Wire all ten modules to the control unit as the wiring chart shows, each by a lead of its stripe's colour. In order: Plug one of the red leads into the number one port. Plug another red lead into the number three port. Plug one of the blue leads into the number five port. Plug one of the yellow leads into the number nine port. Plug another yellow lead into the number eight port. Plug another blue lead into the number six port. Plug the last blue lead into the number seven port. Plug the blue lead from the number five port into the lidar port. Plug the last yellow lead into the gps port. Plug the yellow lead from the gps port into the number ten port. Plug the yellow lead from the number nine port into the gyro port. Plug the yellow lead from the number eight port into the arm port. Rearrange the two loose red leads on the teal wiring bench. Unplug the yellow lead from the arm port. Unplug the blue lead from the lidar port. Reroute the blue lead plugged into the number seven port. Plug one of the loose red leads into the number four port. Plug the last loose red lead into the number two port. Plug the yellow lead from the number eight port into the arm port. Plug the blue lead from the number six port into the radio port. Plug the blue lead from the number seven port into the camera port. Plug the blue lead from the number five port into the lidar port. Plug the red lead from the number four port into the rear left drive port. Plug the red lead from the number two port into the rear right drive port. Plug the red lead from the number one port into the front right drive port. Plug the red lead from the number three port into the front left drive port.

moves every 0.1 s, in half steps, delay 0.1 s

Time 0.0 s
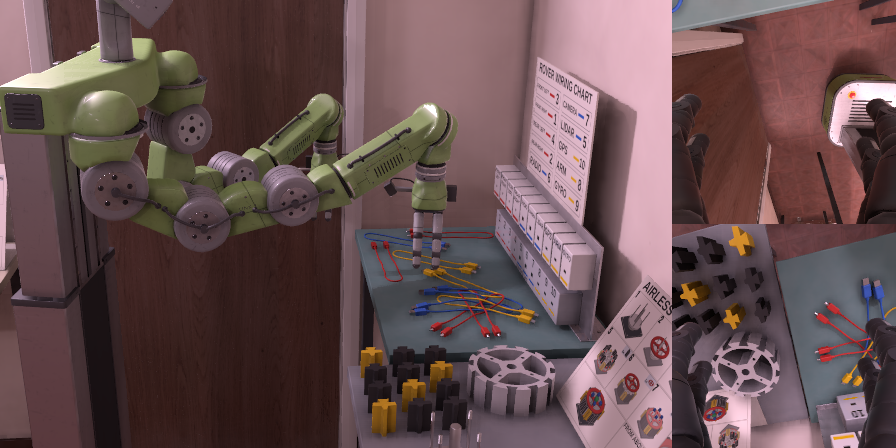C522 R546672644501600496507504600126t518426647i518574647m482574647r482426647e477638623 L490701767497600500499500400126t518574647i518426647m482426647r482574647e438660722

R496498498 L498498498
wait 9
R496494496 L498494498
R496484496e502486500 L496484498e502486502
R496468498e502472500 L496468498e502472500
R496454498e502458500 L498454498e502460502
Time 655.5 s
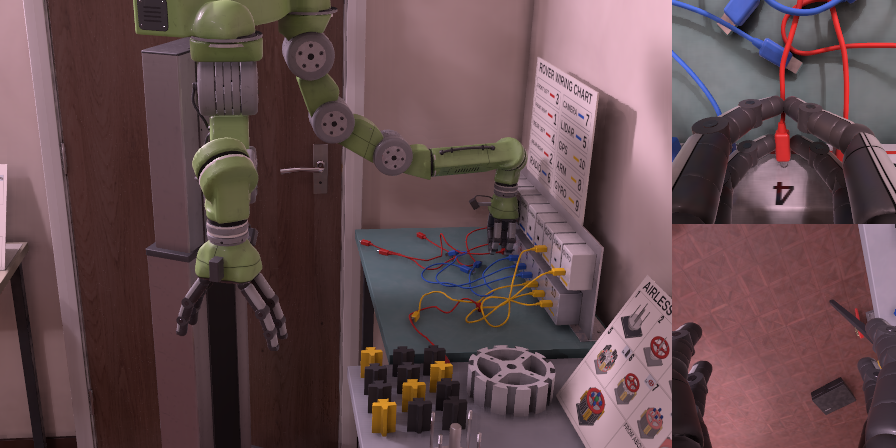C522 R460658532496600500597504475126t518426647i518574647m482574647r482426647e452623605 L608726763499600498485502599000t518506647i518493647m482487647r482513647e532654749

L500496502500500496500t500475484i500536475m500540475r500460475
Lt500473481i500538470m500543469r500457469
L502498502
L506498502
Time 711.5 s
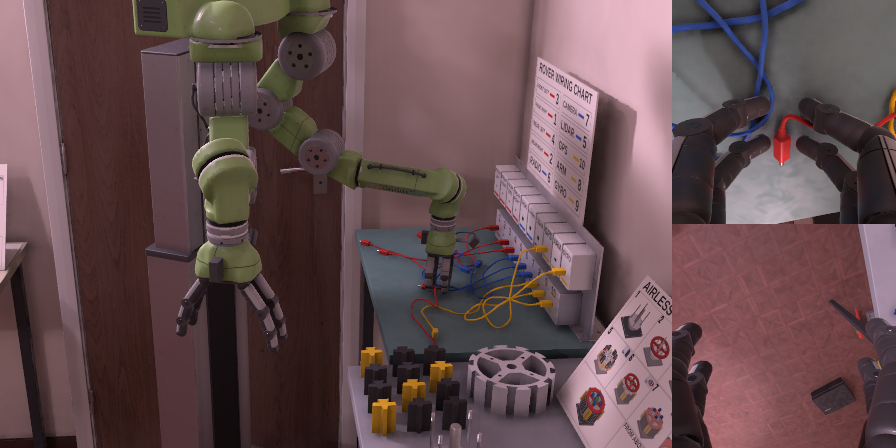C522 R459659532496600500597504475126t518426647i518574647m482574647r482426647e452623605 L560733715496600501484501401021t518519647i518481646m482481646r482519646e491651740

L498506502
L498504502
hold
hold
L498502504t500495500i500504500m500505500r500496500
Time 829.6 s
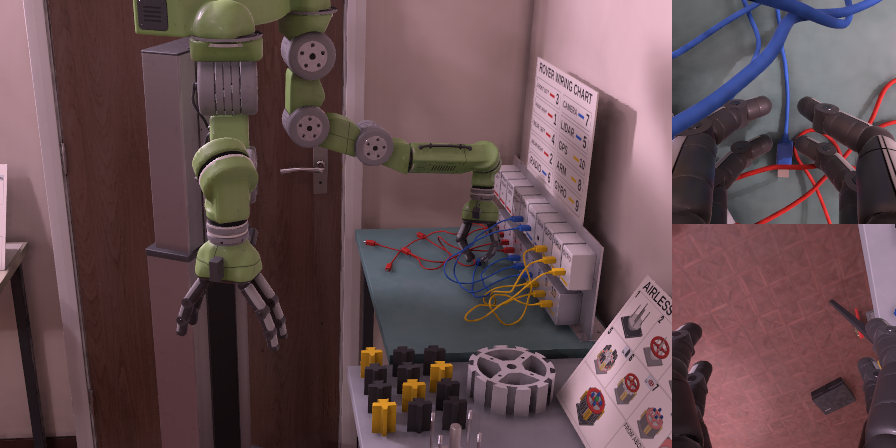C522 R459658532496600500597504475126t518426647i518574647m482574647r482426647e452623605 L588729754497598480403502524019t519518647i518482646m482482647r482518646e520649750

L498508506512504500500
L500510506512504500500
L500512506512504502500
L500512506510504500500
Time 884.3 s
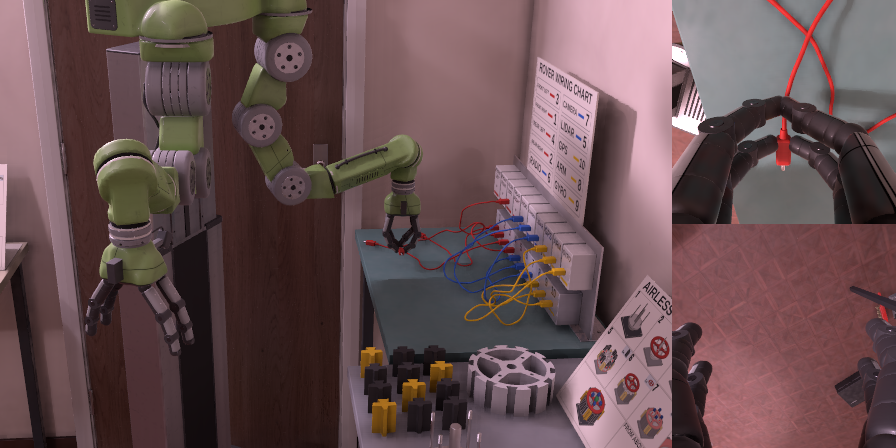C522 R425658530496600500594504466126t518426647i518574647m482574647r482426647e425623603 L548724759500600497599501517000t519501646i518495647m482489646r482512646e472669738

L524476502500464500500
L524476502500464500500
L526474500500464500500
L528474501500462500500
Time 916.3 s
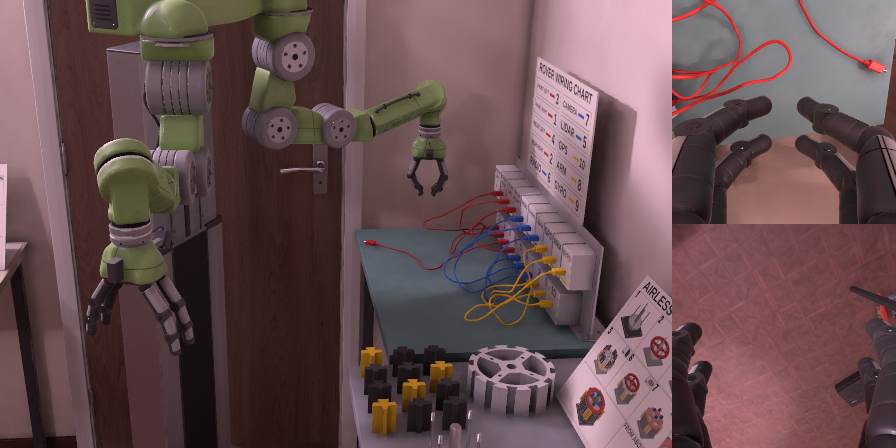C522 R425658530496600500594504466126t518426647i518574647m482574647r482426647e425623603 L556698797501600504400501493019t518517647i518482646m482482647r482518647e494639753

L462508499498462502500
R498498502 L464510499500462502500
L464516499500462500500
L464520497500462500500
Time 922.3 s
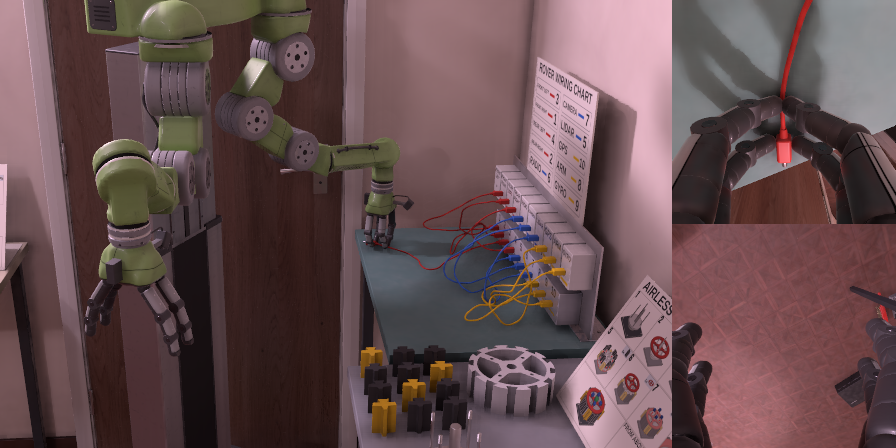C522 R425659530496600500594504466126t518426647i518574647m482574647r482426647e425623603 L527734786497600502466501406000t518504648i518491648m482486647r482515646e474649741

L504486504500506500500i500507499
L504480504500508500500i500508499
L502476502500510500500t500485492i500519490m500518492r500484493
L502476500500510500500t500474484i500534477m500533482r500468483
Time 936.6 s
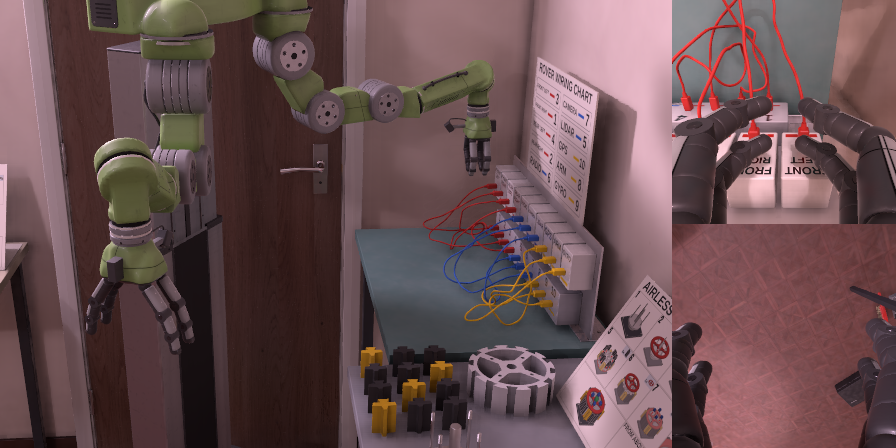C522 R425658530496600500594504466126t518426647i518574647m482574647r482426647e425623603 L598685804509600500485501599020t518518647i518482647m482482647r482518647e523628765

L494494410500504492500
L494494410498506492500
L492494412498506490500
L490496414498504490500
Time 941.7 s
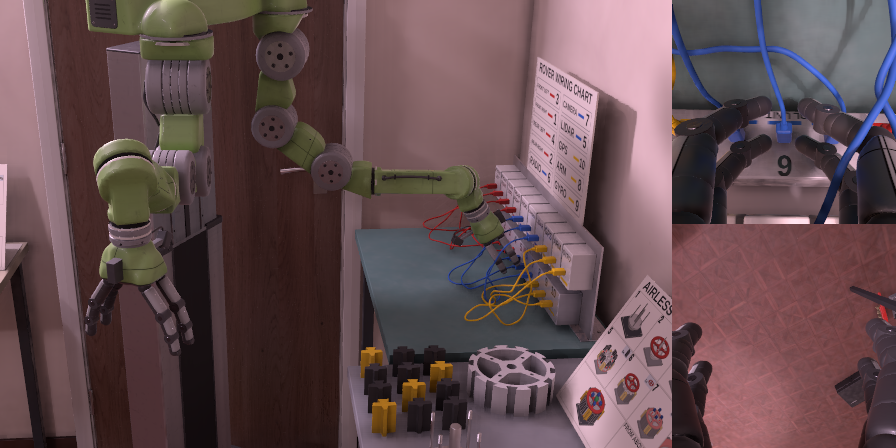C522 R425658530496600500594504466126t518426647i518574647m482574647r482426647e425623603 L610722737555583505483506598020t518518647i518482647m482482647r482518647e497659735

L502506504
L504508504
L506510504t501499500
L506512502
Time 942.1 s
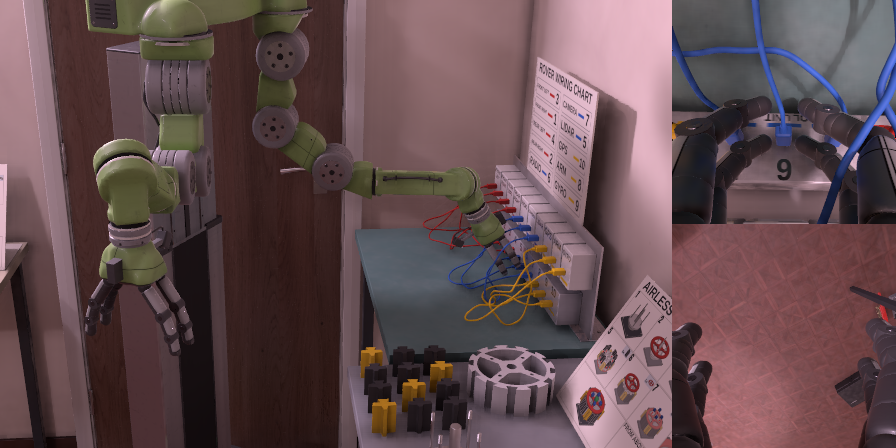C522 R425659530496600500594504466126t518426647i518574647m482574647r482426647e425623603 L611724737555584505483506598020t518518647i518482647m482482647r482518647e498659735

L506512502
L504510502
L504506504
Lt499501500
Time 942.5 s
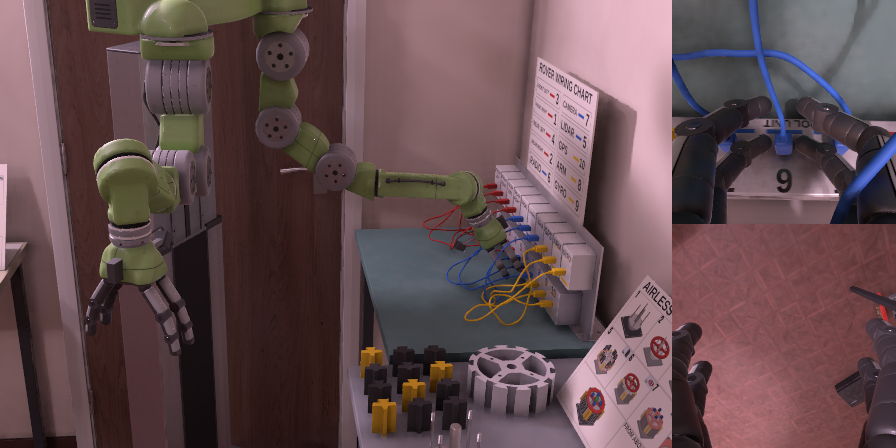C522 R425658530496600500594504466126t518426647i518574647m482574647r482426647e425623603 L613726737555584505483506598019t519517647i518482647m482482647r482518647e500659735

L500502502
hold
hold
hold
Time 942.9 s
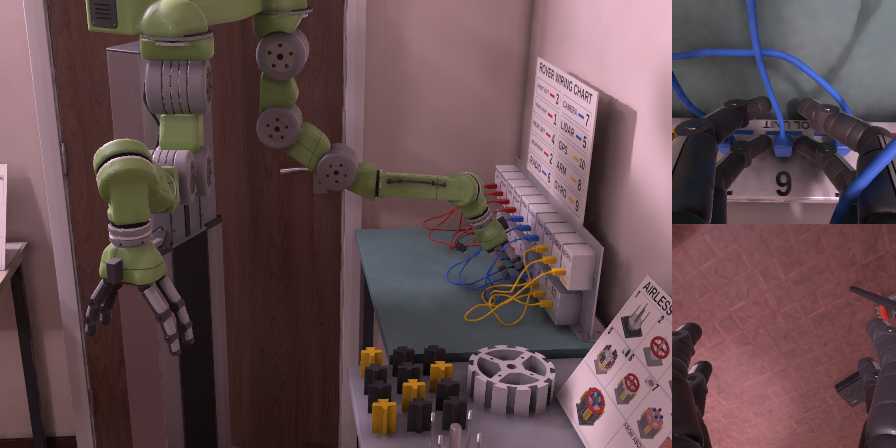C522 R425658530496600500594504466126t518426647i518574647m482574647r482426647e425623603 L613727737555583505483506598020t518518647i518482647m482482647r482518647e500659735

Lt500495500i500505500m500505500r500495500
hold
Lt500495500i500505500m500505500r500495500
Lt500495500i500505500m500501500r500499500
Lt500495500i500505500
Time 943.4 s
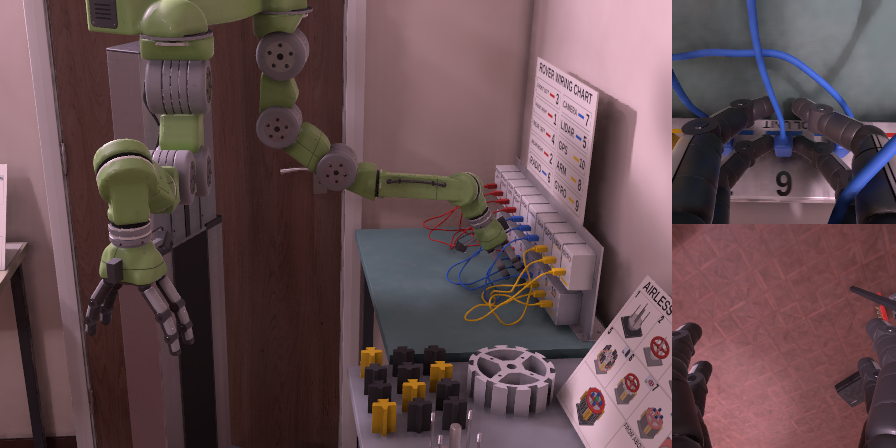C522 R425658530496600500594504466126t518426647i518574647m482574647r482426647e425623603 L613727737555583505483506598009t518512647i518488647m482485647r482515647e500659735

Lt500495500i500505500
L498500502500498500500t500495500i500505500
Lt500495500i500505500
Lt500495500i500506500
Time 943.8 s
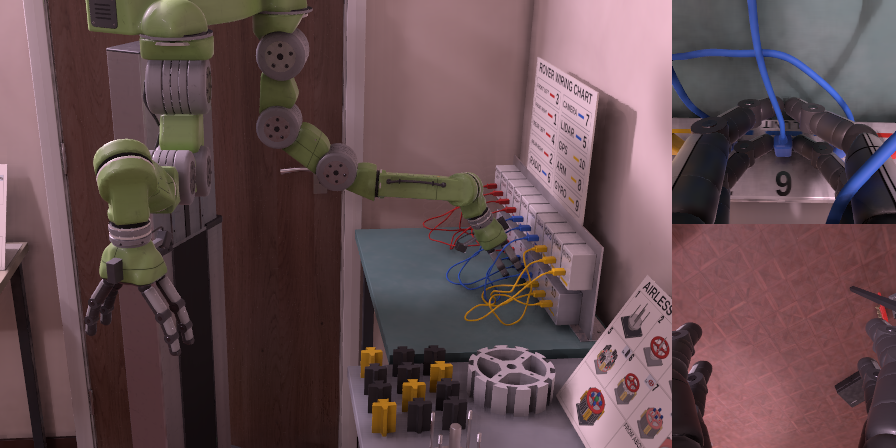C522 R425658530496600500594504466126t518426647i518574647m482574647r482426647e425623603 L613727737555583505482506598000t518507647i518493647m482485647r482515647e500659735

Lt500494499i500506499
Lt500497499i500504498m500503499r500498499
Lt500490495i500515493m500515495r500486495
Lt500480489i500529483m500529486r500472486
Lt500471480i500541469m500541473r500460474
L500498502t501470479i500543466m500542471r500458471
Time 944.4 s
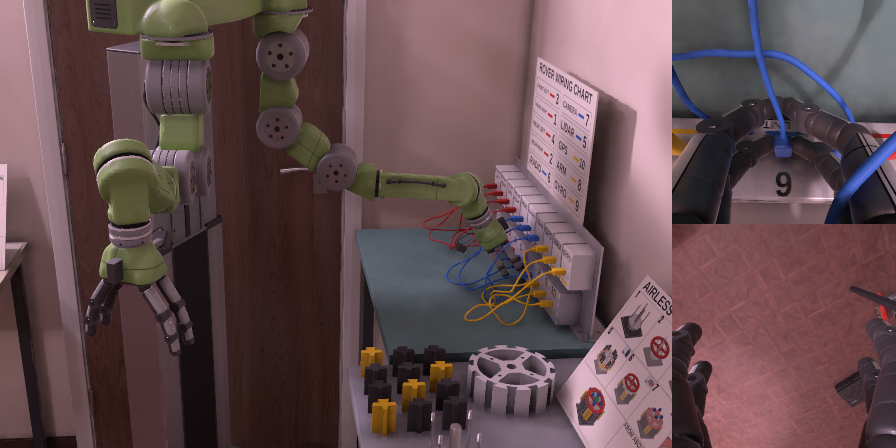C522 R425658530496600500594504466126t518426647i518574647m482574647r482426647e425623603 L613727737555583505482506598000t518504647i518494647m482487647r482513646e500659735

L504498504m500542471
L506498504
L508496502r500459472
L510496502t500471480
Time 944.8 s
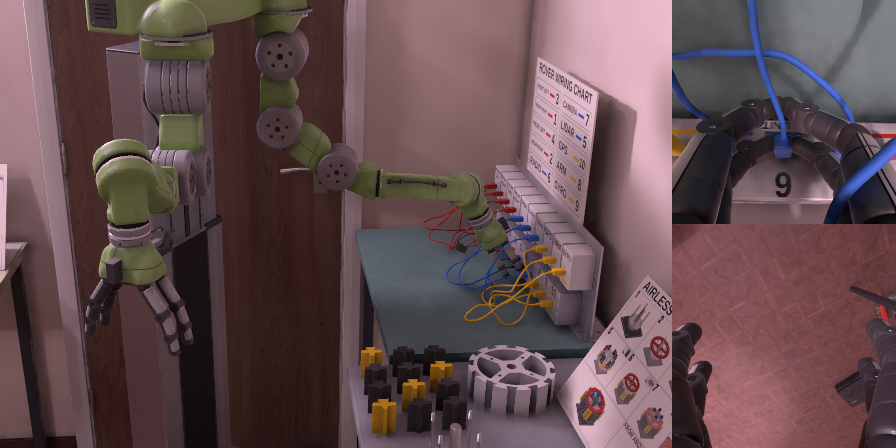C522 R425659530496600500594504466126t518426647i518574647m482574647r482426647e425623603 L613727737555584505482505598000t519503646i518494647m482487646r482512646e501659735

L512496504
L512496504
L512496504
hold
hold
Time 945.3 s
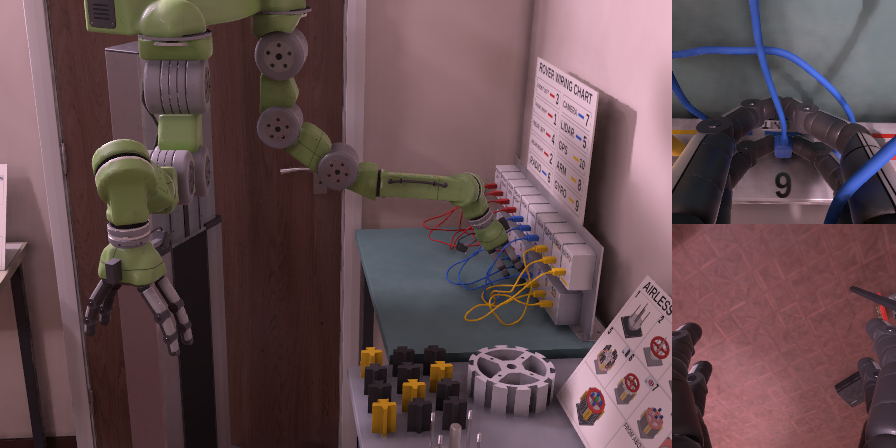C522 R425659530496600500594504466126t518426647i518574647m482574647r482426647e425623603 L613727737555584505482505598000t518503646i518494647m482487646r482512646e502659735

hold
L510496504
L508496502
L506496502
L504496502
L500496502
L498496502
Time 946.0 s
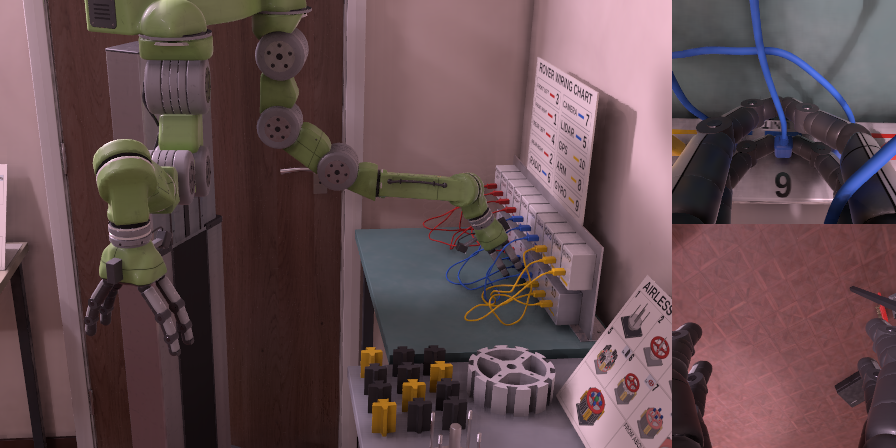C522 R425659530496600500594504466126t518426647i518574647m482574647r482426647e425623603 L613727737555584505482505598000t518503646i518494647m482488646r482513646e501659735

hold
L498496502
L496496502
hold
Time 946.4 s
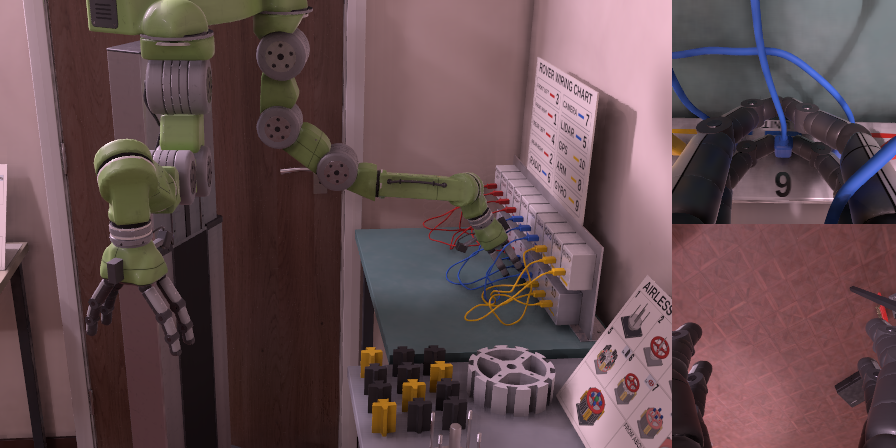C522 R425658530496600500594504466126t518426647i518574647m482574647r482426647e425623603 L613727737555583505482506598000t518503646i518494647m482487646r482513646e500659735

hold
L498500502t500472480i500542467m500541472
L500502502t500481487i500532478m500532481r500468481
Lt500499496i500509493m500512494r500488494
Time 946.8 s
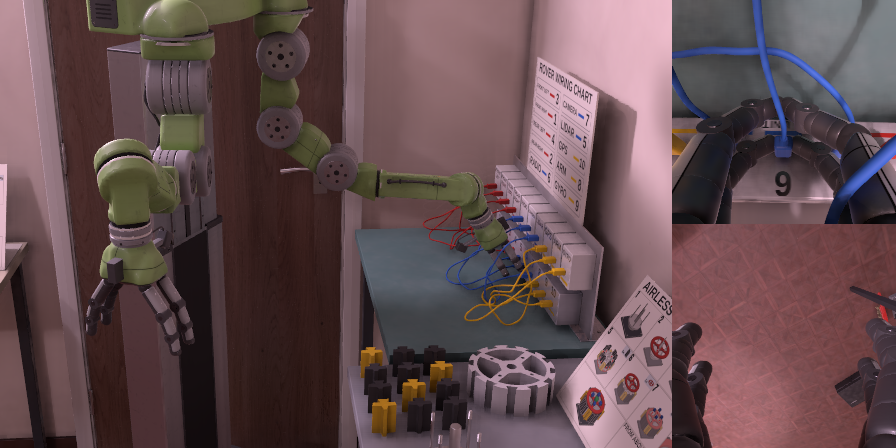C522 R425658530496600500594504466126t518426647i518574647m482574647r482426647e425622603 L613727737555583505482506598000t518503646i518494647m482487646r482513646e500659735

Lt500513500i500490499m500497500r500503500
L498498502t500513501i500487500m500495500r500505500
L494494502m500495501r500505501
L492492502m500496500r500504500
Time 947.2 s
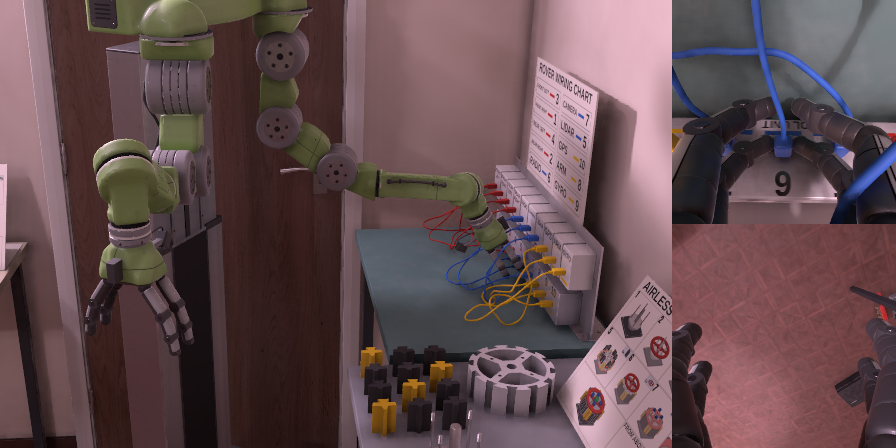C522 R425659530496600500594504466126t518426647i518574647m482574647r482426647e425623603 L613726737555583505482506598016t518516646i518484646m482483646r482517646e500659735

L492490500m500499500r500502500
L492484500r500501500
L488478500r500499500
L482470500
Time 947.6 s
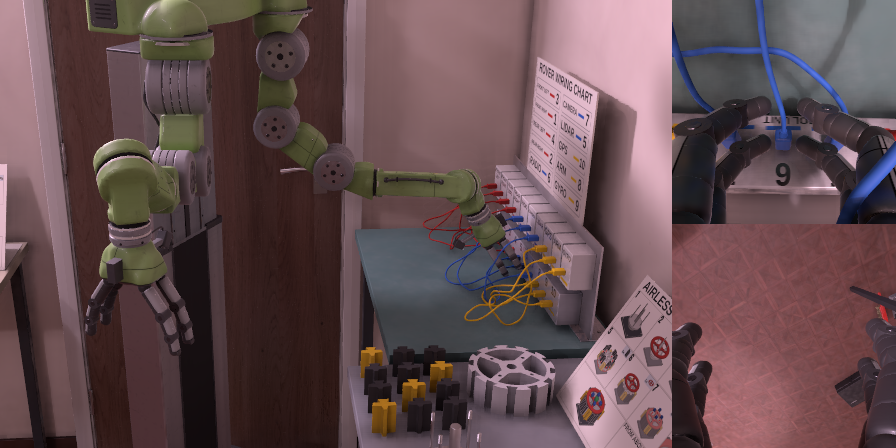C522 R425658530496600500594504466126t518426647i518574647m482574647r482426647e425623603 L611723737555583505482506598020t518518647i518482647m482482646r482519646e498659735

L478460500500502500500
L476450502498510504500
L476442502498520510500
L480438504500526514500
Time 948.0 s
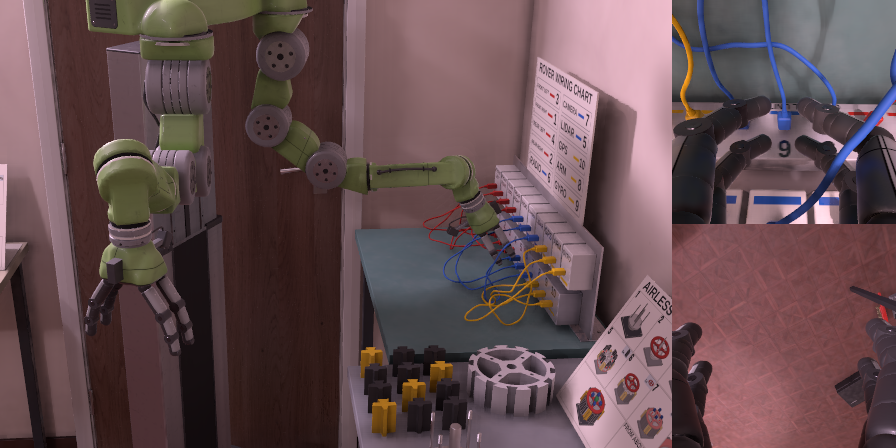C522 R425659530496600500594504466126t518426647i518574647m482574647r482426647e425623603 L607715737554584502487506599020t518518647i518482647m482482646r482518646e494658735

L482436506500528516500
L486434506500524514500
L488434504500516510500
L490436504500508506500
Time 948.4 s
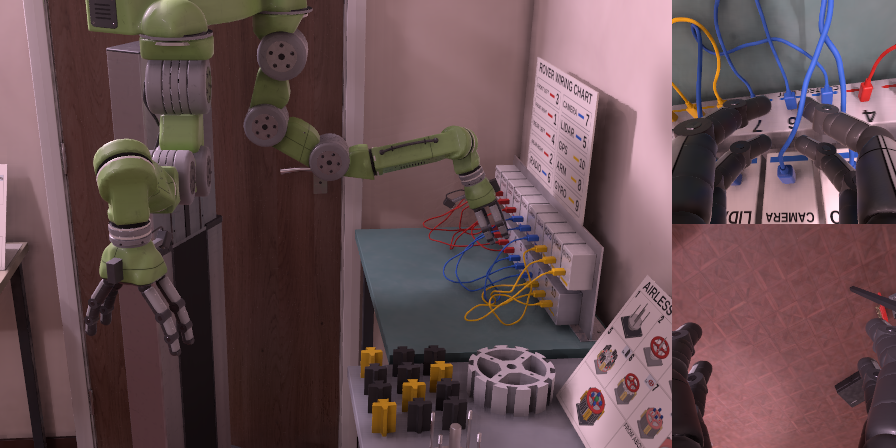C522 R425658530496600500594504466126t518426647i518574647m482574647r482426647e425623603 L603700736545589493505505600020t518518647i518482647m482482646r482518646e496652737

L490438502
L492446502
L494456502500500502500
L496470502
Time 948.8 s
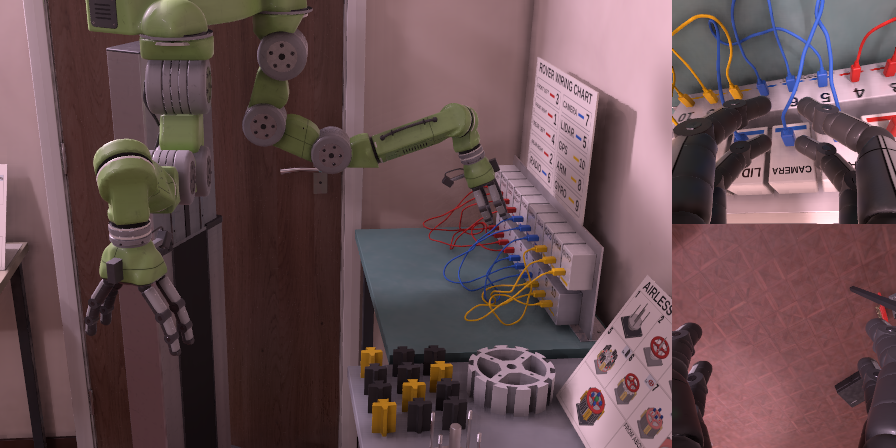C522 R425659530496600500594504466126t518426647i518574647m482574647r482426647e425623603 L601689736544590493506505600020t518518647i518482647m482482646r482518646e497648737

L500482500500500502500
L500492500
hold
hold
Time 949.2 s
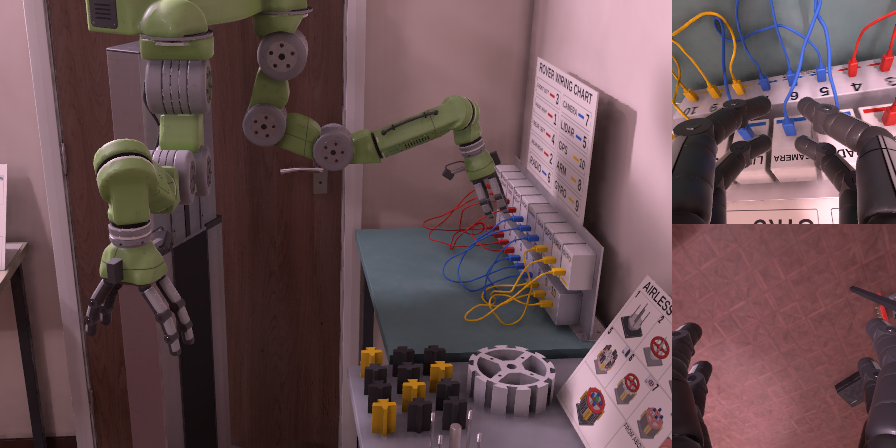C522 R425658530496600500594504466126t518426647i518574647m482574647r482426647e425623603 L601687736543590493506505600020t518518647i518482647m482482646r482518646e498647737

hold
L494498508t500506500i500495500m500495500r500506500
L490496514500500502500t500511500i500489500m500489500r500512500
L484494526500498502500t500516500i500484500m500484500r500516500
L477492536500496502500t500517500i500482500m500482500r500518500
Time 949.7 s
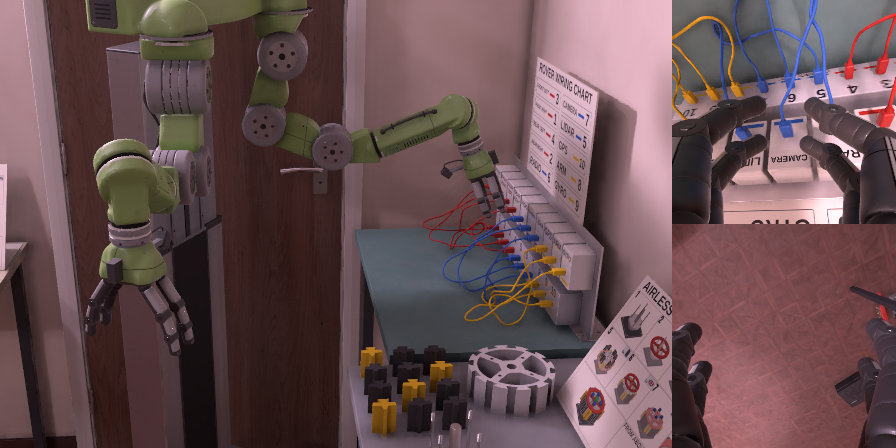C522 R425659530496600500594504466126t518426647i518574647m482574647r482426647e425623603 L600686739542591493505505600039t518528647i518473647m482473647r482527646e497647737

L467488549500496504500t500518500i500481500m500481500r500519500
L461486557500496506500t500518500i500481500m500481500r500519500
L459484563502496506500t500518500i500481500m500481500r500519500
L457486567502496506500t500518500i500481500m500481500r500519500
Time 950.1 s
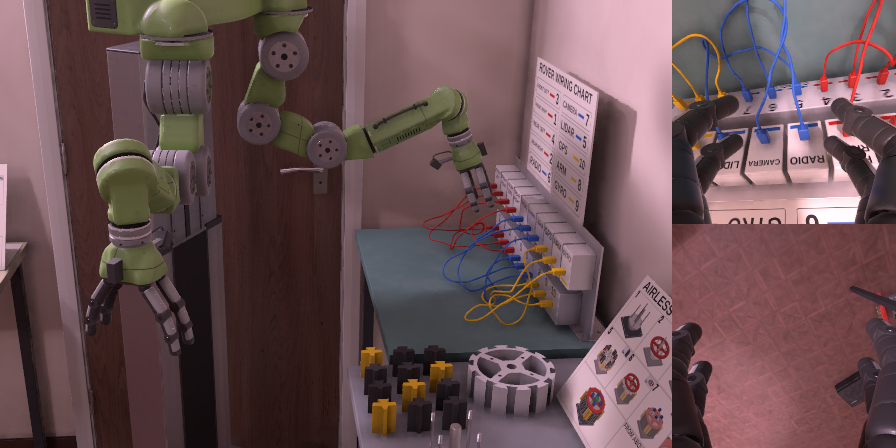C522 R425658530496600500594504466126t518426647i518574647m482574647r482426647e425623603 L592683750539592495502504600085t518551647i518450647m482450647r482550647e492646740

L457488567500494506500t500517500i500481500m500481500r500519500
L457488567500494506500t500515500i500482499m500482499r500518499
L457486567500494508500
L459486567500496508500t500507500m500494500r500506500
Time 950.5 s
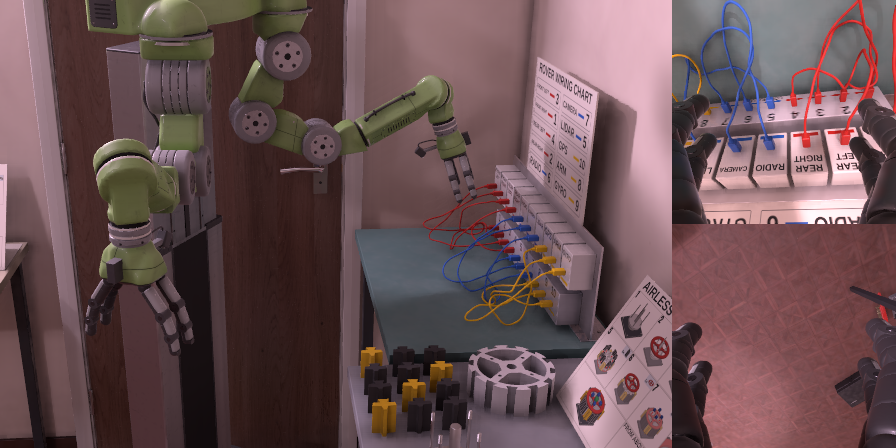C522 R425658530496600500594504466126t518426647i518574647m482574647r482426647e425623603 L582681764536593497498504600126t518571647i518428646m482428646r482572646e488645742

L459488565502496506500t500504499i500498500e494500512
L459488565502494506500
L457486567500494506500
L457484567500494506500
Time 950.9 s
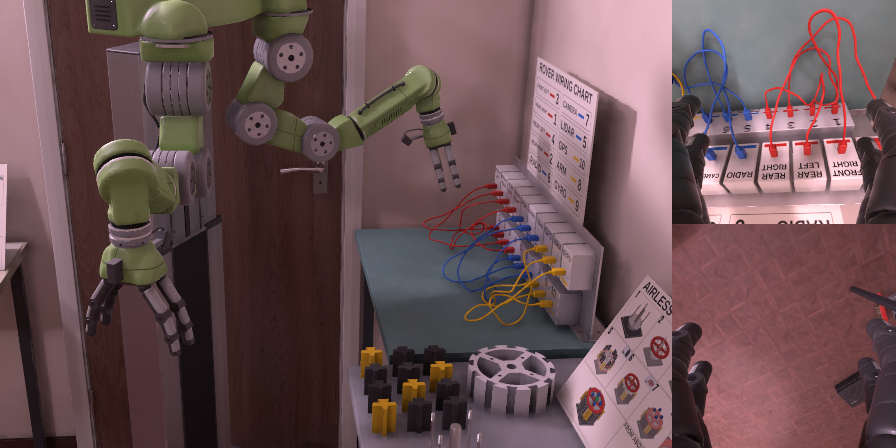C522 R425658530496600500594504466126t518426647i518574647m482574647r482426647e425623603 L573678778532595498494504600126t518574646i518426646m482426647r482574647e487644745

L457488565500496508500
L459488563500496506500
L467488555502496504500
L473492543502496504500
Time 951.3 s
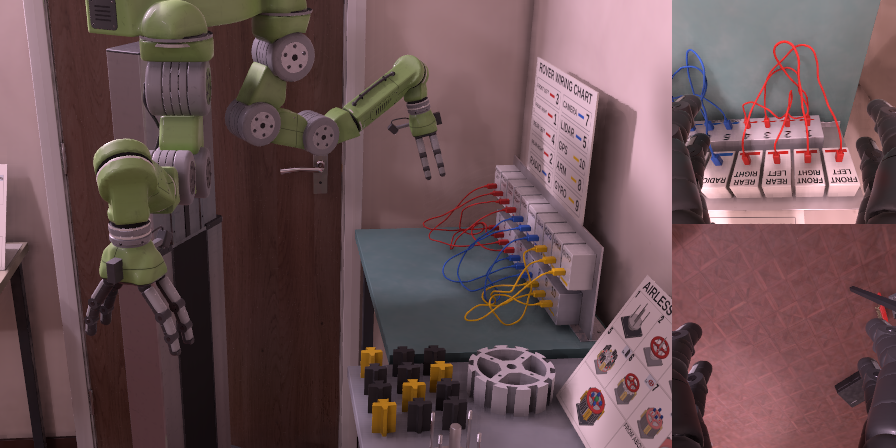C522 R425658530496600500594504466126t518426647i518574647m482574647r482426647e425623603 L565676790529596499491503600126t518574646i518426646m482426647r482574647e486641748

L481494528500496504500
L488496518
L494498510
hold
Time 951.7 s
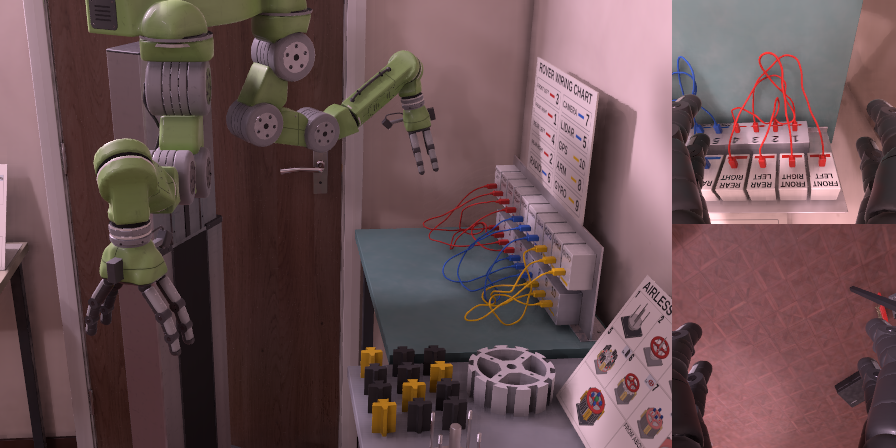C522 R425658530496600500594504466126t518426647i518574647m482574647r482426647e425623603 L562675795527596500490503599126t518574646i518426646m482426647r482574647e486640749

hold
hold
hold
hold
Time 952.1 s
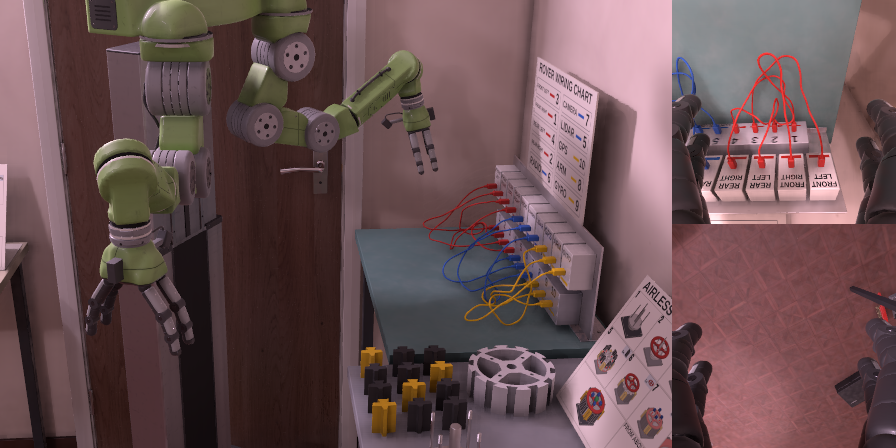C522 R425658530496600500594504466126t518426647i518574647m482574647r482426647e425623603 L562675795527596500490503599126t518574646i518426646m482426647r482574647e486640749

hold
hold
hold
hold
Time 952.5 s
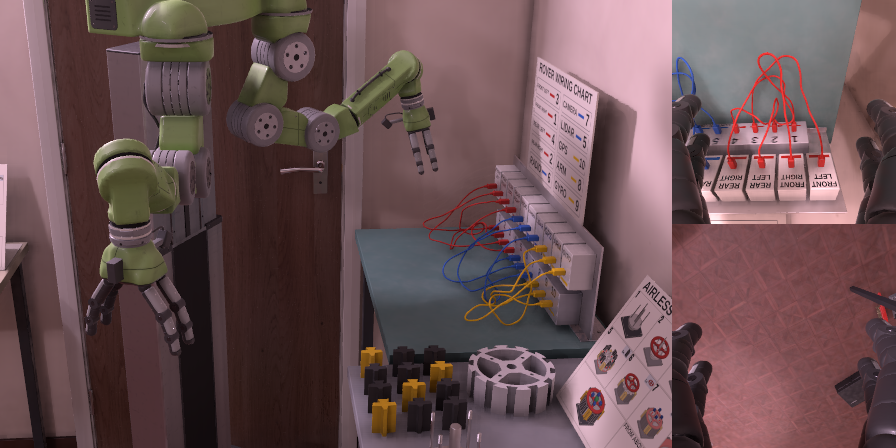C522 R425658530496600500594504466126t518426647i518574647m482574647r482426647e425623603 L562675795527596500490503599126t518574646i518426646m482426647r482574647e486640749

done
